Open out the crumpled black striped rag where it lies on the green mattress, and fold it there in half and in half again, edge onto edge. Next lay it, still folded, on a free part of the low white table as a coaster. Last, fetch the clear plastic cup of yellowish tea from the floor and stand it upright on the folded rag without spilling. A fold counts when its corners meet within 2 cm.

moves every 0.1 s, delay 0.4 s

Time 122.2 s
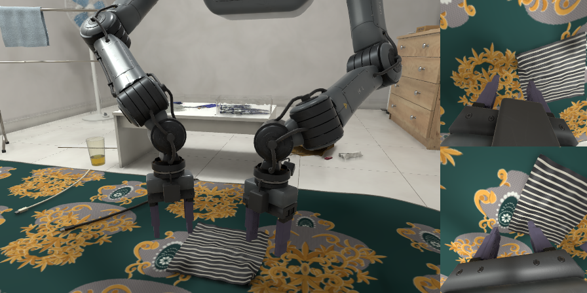C518 R473594396502600493596500529060e428489450 L521594382495600495434500575060e589511429

R498488515502473502500 L508487512501527498500
R499490512502479501500 L506490510501521498500e505494490
R499493509502485501500 L504493507501515498500e504492487
R499496504501492500500 L503497503501508499500e503494492
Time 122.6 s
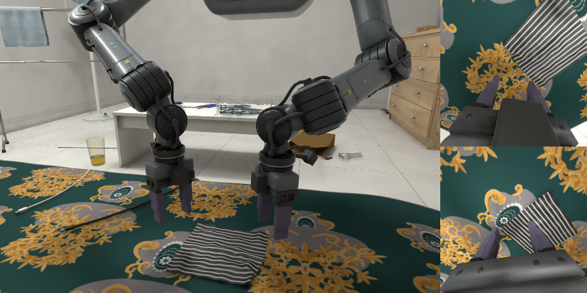C518 R472588403501600497572502569060e423484449 L526588387497600498475501597060e592509426

hold
L500500500
hold
hold
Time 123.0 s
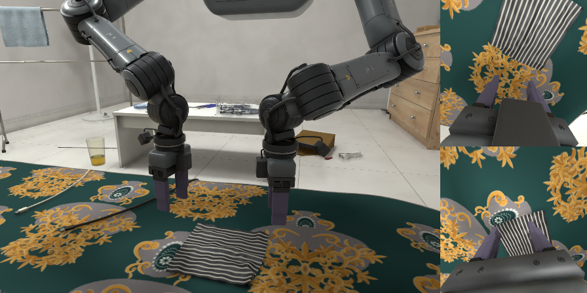C518 R471584408499600500546501589060e420480448 L528583392500600499508501600060e595506422

hold
R501500501 L499500500
R501501502 L498500501
L498500501
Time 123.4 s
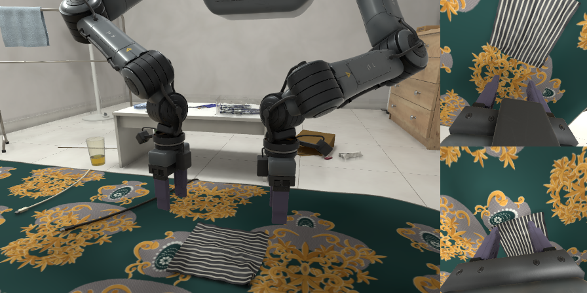C518 R471583408500600500544500590060e419480448 L529583392500600500511500599060e596505421

R500500501
hold
hold
R503508498500499500496 L496507491499502500460
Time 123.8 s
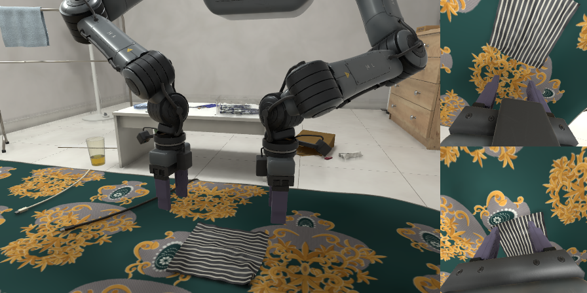C518 R472584409500600500544500590060e419480449 L528583392500600500510500599060e595505421

R507518496500497500500 L490516482499504500460
R511527494500494500500 L485524472499505500460
R513532492500493500500e525512491 L482530466498507501500
R512532493500494500500e526511492 L483530466497507501460
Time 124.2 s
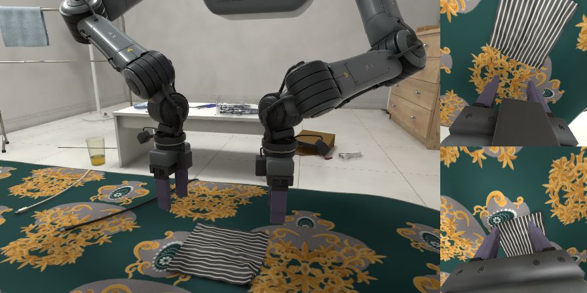C518 R472584409500600500544500590060e419480449 L528583392500600500511500599060e595505421

R510530494499495500500 L485527472498506501500
R506527497499497500500 L488524485
R502525500500498500500 L491523496499501500500
R500519502 L493518501
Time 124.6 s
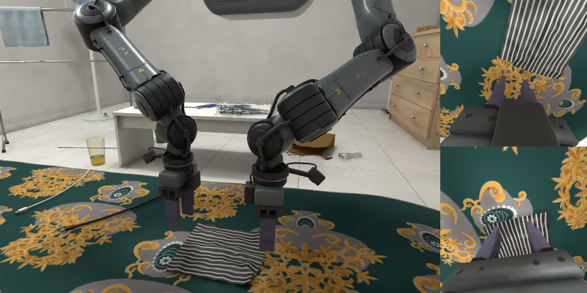C518 R476596406500600500536500593056e428485446 L521595379500600498520502598027e586503416

R500512501 L493512502
R500507500 L494507501499500500500
L493505501
R500501499 L494505501
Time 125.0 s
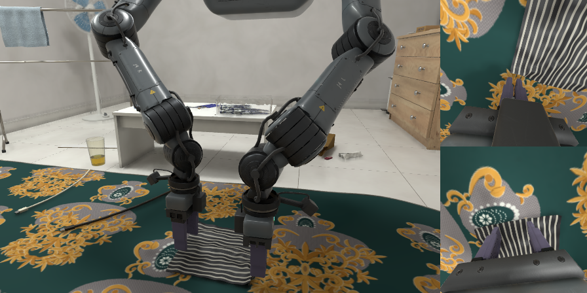C518 R479608405500600500532500595056e437490445 L516605373499600497524503597008e573500414

L493504502
L494505502
L495506501
hold
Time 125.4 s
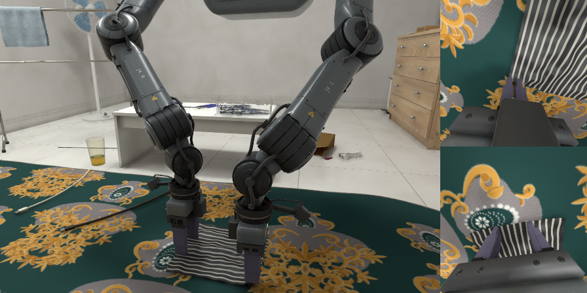C518 R479611405500600500532500595056e440491445 L514608374499600496524504597008e568499415

hold
hold
L501500501
hold
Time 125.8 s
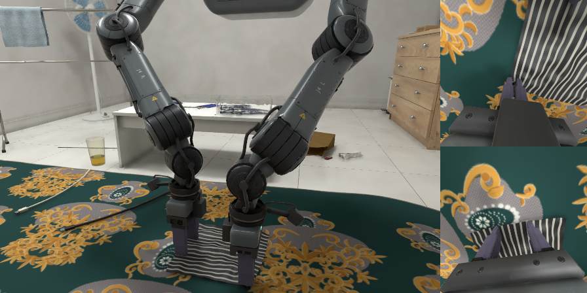C518 R479611405500600500532500595056e440492445 L511610374499600496524504597008e563498416

hold
hold
R500501500 L500501500
R500502500
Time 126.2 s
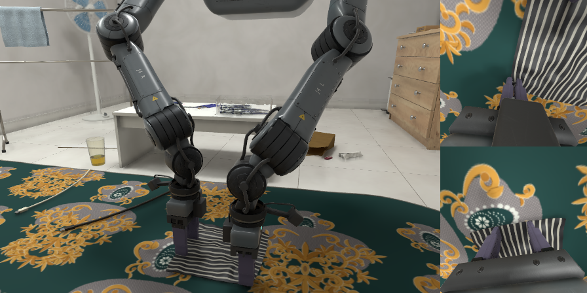C518 R479611405500600500532500595056e440492445 L511610375499600496524504597008e563499416

R500503500 L499501500
L500501500
L503501499
L507501498
R500502500 L509501497
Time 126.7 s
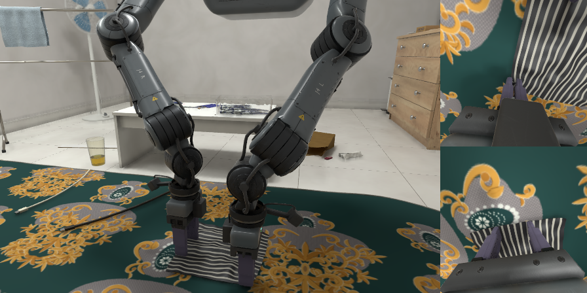C518 R479611405500600500532500595056e440492445 L511611375499600496524504597008e563498416

L509502497
L509502497
L510502497
L509502497
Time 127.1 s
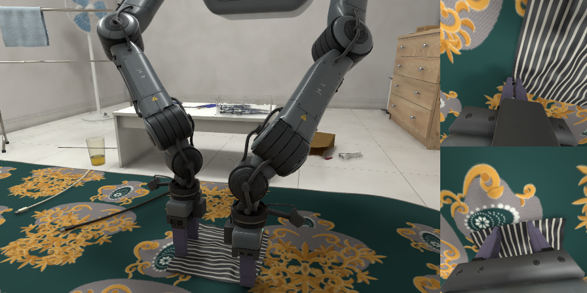C518 R479611405500600500532500595056e440492445 L512611374499600496524504597008e563499416

hold
L505501499
hold
hold
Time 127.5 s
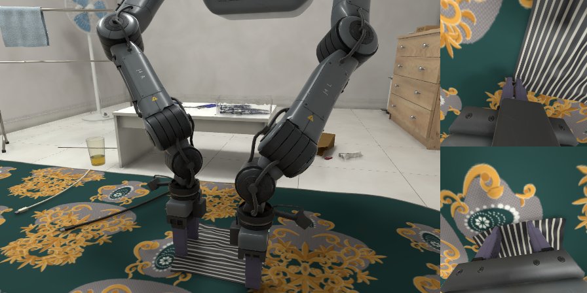C518 R479611405500600500532500595056e440492445 L515611373499600497524504597008e566499415

hold
L502490500
L504482503500500500540
L505483513501502500540
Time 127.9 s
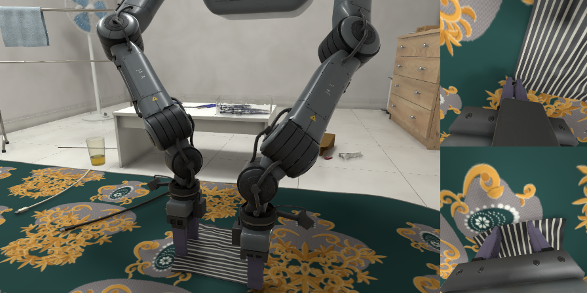C518 R479611405500600500531500595056e440492445 L515611373499600497524504597008e567499415

L505489525502504499540
L503494534502505499540
L504498538502505499527
L505503531502503499500
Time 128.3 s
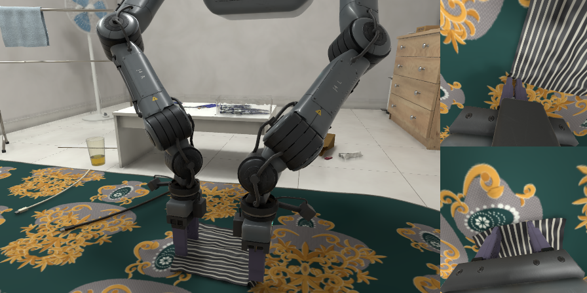C518 R479611405500600500532500595056e440492445 L516606374499600496524504597009e572500415

L504507520
L502506509
hold
hold
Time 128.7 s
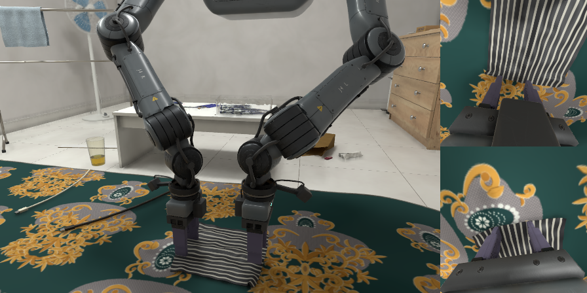C518 R479611405500600500532500595056e440492445 L518604389500600499531501595049e582504418

L500500500500501500500
hold
hold
L501506499
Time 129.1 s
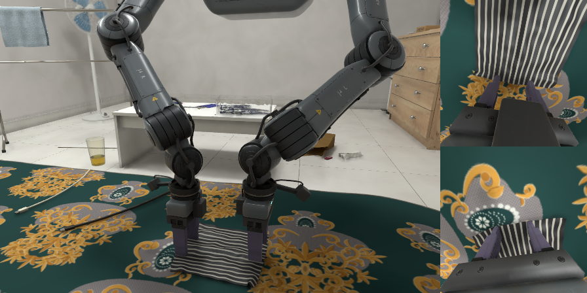C518 R479611405500600500532500595056e440492445 L519606392500600500531500595057e584506421

L501511499500499500500
L500512500
L500511500
L500506500
